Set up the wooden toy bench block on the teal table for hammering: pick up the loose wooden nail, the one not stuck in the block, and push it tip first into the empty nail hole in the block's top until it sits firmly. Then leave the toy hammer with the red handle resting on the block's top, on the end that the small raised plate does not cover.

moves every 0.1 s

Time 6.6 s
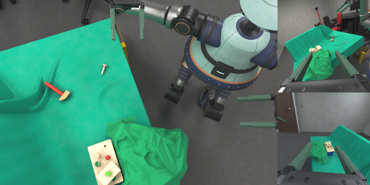C573 R491662342501532405400492496080e483712417 L581680284406534504513524596080e678717269

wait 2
R500500499500500499500
R500501497501501498500
R501502495502501497500
R501502493502501496500
R501503492503502495500
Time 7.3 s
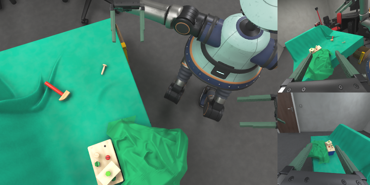C573 R491663340502534406400496497080e483711417 L581680284406534504513524596080e678717269

R501504491503503494500
R501505489504503493500e498494497
R500506488504504492500
R500507487505505491500
R500509486506506490500
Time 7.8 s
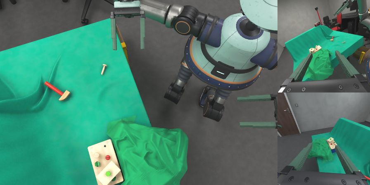C573 R492666334501541409401511504080e482706417 L581680284406534504513524596080e678717269

R498510486506507489500
R497511487506508488500
R496513487506509488500
R494514488506511487500
R492517489506513486500e501490501
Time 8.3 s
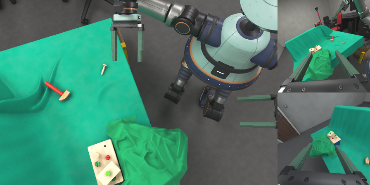C573 R490673326497552415408532522080e483700418 L581680284406534504513524596080e678717269

R490518491506514486500e504488508
R488519493506516486500e506486509
R483523496506519484500e507487511
R481525498506520483500e507489511
R480524501505521484500e507490510
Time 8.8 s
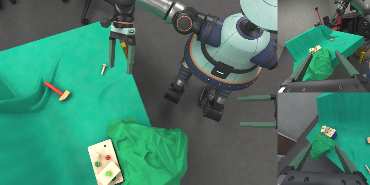C573 R482683323488563423432551552080e486693422 L581680284406534504513524596080e678717269

R478526504505522484500e508491512
R476527509503523484500e510491513
R475527513502524483500
R474529516502525483500
R473531519502526483500e511496514
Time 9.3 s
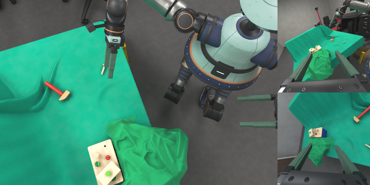C573 R469698328479572434480563575080e491689429 L581680284406534504513524596080e678717269

R474531523501527484500e511500515
R475531526500527483500e512501516
R477532528499527483500e513501516
R479534530498527484500e513503515
R481535531498527484500e513506516
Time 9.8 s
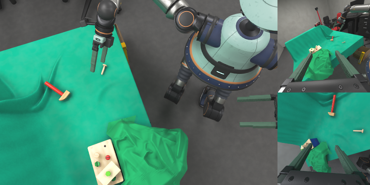C573 R455716342473579445538561569080e498690438 L581680284406534504513524596080e678717269

R484535532498527483500e513505515
R488535532497526484500e513508514
R491536531497525485500e513510514
R494537530497524485500e513510513
R497536529496524484500e513510512
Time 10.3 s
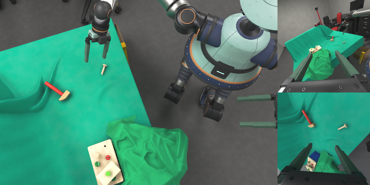C573 R449733357473584452578548540080e505694445 L581680284406534504513524596080e678717269

R500535527496523485500e513509511
R502533524497521486500e511509509
R504532521497519487500e510511508
R506531519497517488500e510513508
R507529516497515489500e508512506
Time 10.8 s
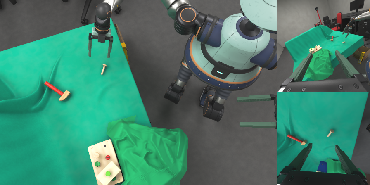C573 R450752371478587456597525501080e511701451 L581680284406534504513524596080e678717269

R508526513497514489500e509509506
R508523511498513490500e507508505
R508520509498511492500e506509504
R507517507498509493500e506505504
R507515506499507494500e504506501
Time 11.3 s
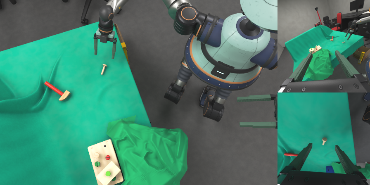C573 R454766377484588455597505475080e515705453 L581680284406534504513524596080e679717269

R505511504499505495500e503504502
R504507503499504497500e503503501
R502504502e502501501
Re500500500
hold
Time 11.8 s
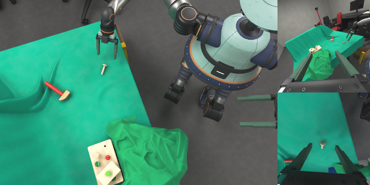C573 R456770379485588455595500469080e516707454 L581680284406534504513524596080e678718269

hold
hold
R497507493500501499466
R493515485500502499465
R492520482
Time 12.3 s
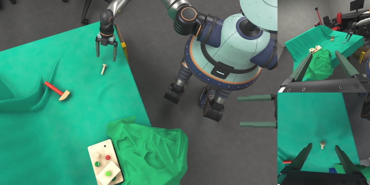C573 R455773375486588455595499468080e513707452 L581680284406534504513524596080e678717269

R493521485
R495519488500501501500e487504491 Le500501500
R497515491e491505493
R498508496500500500469
hold
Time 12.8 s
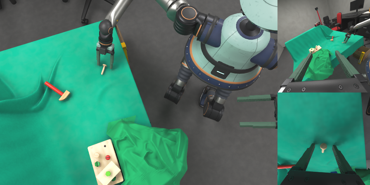C573 R452781369485588455595500467061e506708447 L581680284406534504513524596080e678717269

hold
R501500500500500500460
R500500500500500500460
R500500500500500500465
hold
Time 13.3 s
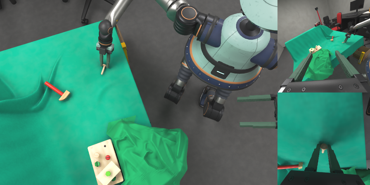C573 R452782370485588455595499468023e506708447 L581680284406534504513524596080e678717269

hold
hold
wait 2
R500488500
R500475498
R500463494501499502500
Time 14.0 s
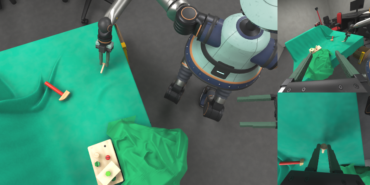C573 R452774369485588456595500468023e507707448 L581680284406534504513524596080e678717269

R499456490501496503500e500500500
R498457487500490506500
R496463484500486509500
R495472484501485510500
R495477485501484511500
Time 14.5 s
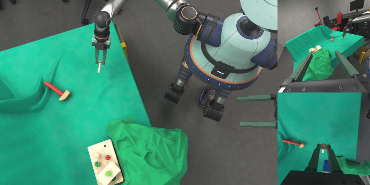C573 R451755362482587454598514488023e505706446 L581680284406534504513524596080e678717269

R495480485501484511500
R495481484501485511500
R495483482501485511500
R496483481501485511500
R496484481501485512500e489503489
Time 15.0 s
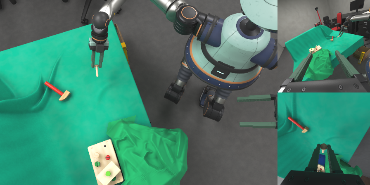C573 R448745352478584450592535517023e500706442 L581680284406534504513524596080e678717269

R496485480502485512500
R497485478502485512500
R498485477502486512500
R497486476502486512500
R498487476502486511500
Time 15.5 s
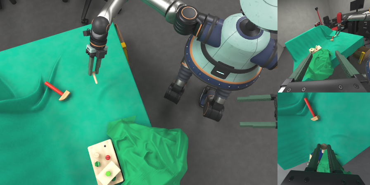C573 R447737341474581447576551540023e493706435 L581680284406534504513524596080e678717269

R498488475502486512500
R499488474502486513500
R499488474503486512500
R500489474503486512500
R500490472503486513500
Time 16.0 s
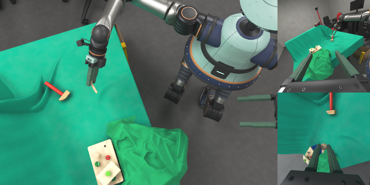C573 R446730326470577443546564562023e487704425 L581680284406534504513524596080e678717269

R501490472503487513500
R501490473503487513500
R502491472503487513500
R502493472504487513500
R503493472504487513500
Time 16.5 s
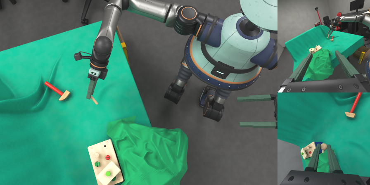C573 R447725310466573441512566574023e481704414 L581680284406534504513524596080e678717269

R504493472504487513500
R504494473504487513500
R504495473504487513500
R505495473504488514500
R506496473504488514500e497496479
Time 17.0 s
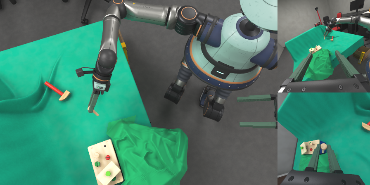C573 R450722296462569438478558578023e478703401 L581680284406534504513524596080e678717269

R506498473505488514500e497495479
R506498474505488514500
R507499475505488514500
R507500476505488513500
R507500477505488513500
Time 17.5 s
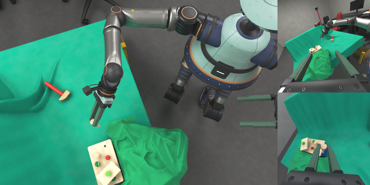C573 R453722282459565436448541575023e476701390 L581680284406534504513524596080e678717269

R507501477505488514500
R508502478505489514500
R508503480505489514500
R508504480505489515500
R508506480506490514500
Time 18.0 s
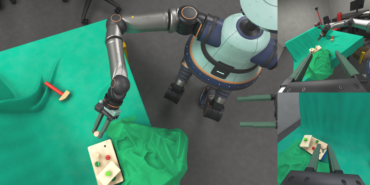C573 R457723270456560434425516564023e477701380 L581680284406534504513524596080e678717269

R509509479506490513500
R508513480505492512500
R506517481503494509500e503501485
R504518486
R502515493500499501500
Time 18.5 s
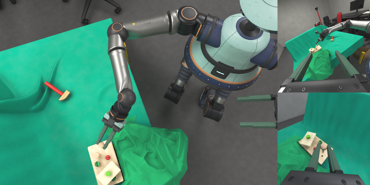C573 R461731261454558433417500556023e478702372 L581680284406534504513524596080e678718269

R501510498
hold
hold
hold
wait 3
R499508501502500499500
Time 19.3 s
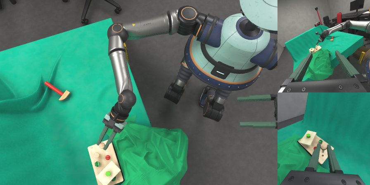C573 R461733261454558433417500556023e478703371 L581680284406534504513524596080e678718269

R499517501503500499500
R500520501
R501517501
R500512501
R500509501
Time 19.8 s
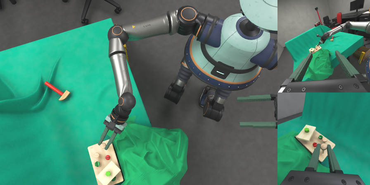C573 R460741261454560434417499556023e478706371 L581680284406534504513524596080e678718269

R500506500
R500506500
hold
hold
hold
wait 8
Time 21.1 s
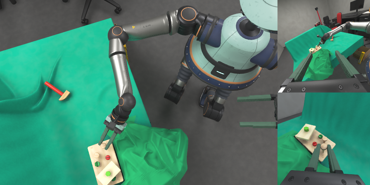C573 R460743261454559434417499556023e478707371 L581680284406534504513524596080e678718269

hold
hold
hold
hold
hold
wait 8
